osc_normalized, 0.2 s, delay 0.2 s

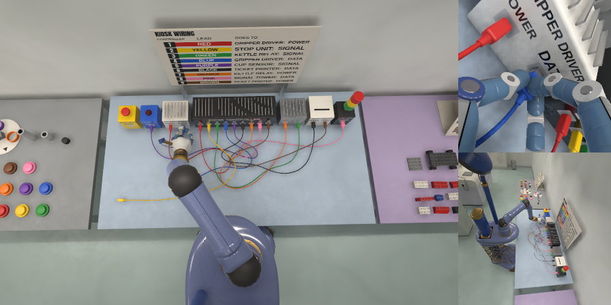R 627 247 57, 88 4 -47, 26 -88 41, 6, tips 0 -14 146, 2 0 140, -14 9 146. Base. Camera 189 38 1264, 26 0 -97, -3 -100 0

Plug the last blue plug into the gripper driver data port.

[0.000, 0.000, 0.000, 0.000, 0.000, 0.000, 1.00, 0.000, 0.013, -0.010, -0.014, -0.011, -0.010, 0.015, -0.010, -0.013, 0.000, 0.000, 0.000]
